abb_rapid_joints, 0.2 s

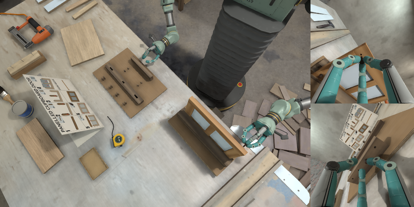R joints 15 56 -74 91 -42 -80 -22, 473 -431 67, 97 -24 -9, -8 2 -100, 26, tips 0 -21 146, 18 11 146, -18 10 146. L joints 60 57 -93 96 -46 -44 -35, 661 293 269, 97 -26 -1, 1 0 100, 8, tips 0 12 147, 11 -7 146, -10 -5 146. Torso joints 488. Base. Camera 983 67 1157, -25 -23 -94, -58 81 -4
T_ROB_R: MoveAbsJ [15.2,56.2,-74.3,91.4,-42.1,-80.2,-21.8], vmax, fine, tool0;
T_ROB_R: g_MoveTo 26.1;
T_ROB_R: Set_thumb [0.0,-21.3,146.1];
T_ROB_R: Set_index [18.3,10.7,146.2];
T_ROB_R: Set_middle [-18.0,10.1,146.3];
T_ROB_L: MoveAbsJ [60.1,57.1,-92.7,96.4,-46.1,-43.8,-35.2], vmax, fine, tool0;
T_ROB_L: g_MoveTo 7.9;
T_ROB_L: Set_thumb [0.0,11.5,146.6];
T_ROB_L: Set_index [11.4,-6.6,146.2];
T_ROB_L: Set_middle [-9.8,-5.3,146.1];
Set_torso [488.3];
Set_base [0.0,0.0,0.0];

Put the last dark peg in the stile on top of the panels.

T_ROB_R: MoveAbsJ [15.6,55.0,-74.5,88.6,-43.1,-79.1,-20.7], vmax, fine, tool0;
T_ROB_R: Set_thumb [0.0,-20.9,146.1];
T_ROB_R: Set_index [17.9,10.3,146.2];
T_ROB_R: Set_middle [-18.1,10.1,146.3];
T_ROB_L: MoveAbsJ [60.0,57.1,-92.6,96.4,-46.2,-43.9,-35.2], vmax, fine, tool0;
T_ROB_L: g_MoveTo 0.0;
T_ROB_L: Set_thumb [0.0,0.8,140.9];
T_ROB_L: Set_index [-0.8,1.9,138.3];
T_ROB_L: Set_middle [1.4,1.7,139.8];
